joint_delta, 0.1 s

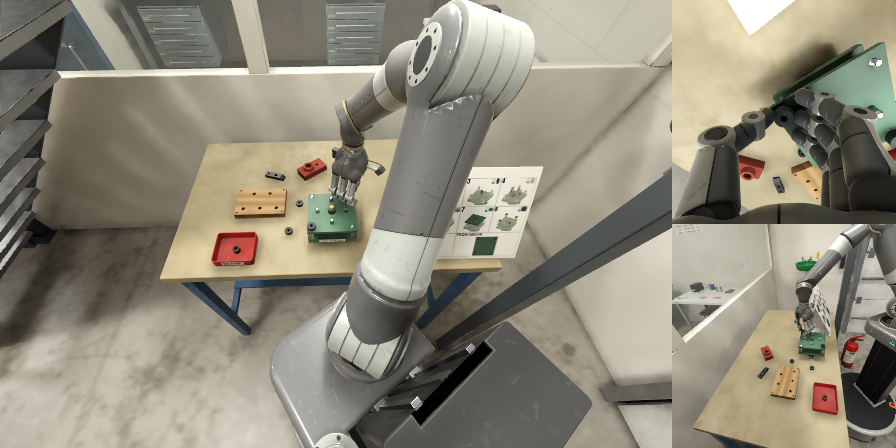R joints 66 28 37 114 -37 53 -141, 457 -277 125, 0 0 -100, -36 93 0, 25, tips 0 -25 177, 30 22 178, 0 23 179, -30 22 178. Torso joints 817. Base. Head -36 55. Camera -2 114 795, 46 -34 -82, -59 -81 0

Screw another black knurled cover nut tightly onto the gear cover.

R465489457500532492673484t500509496i500497499m500495498r500497499 B500500500
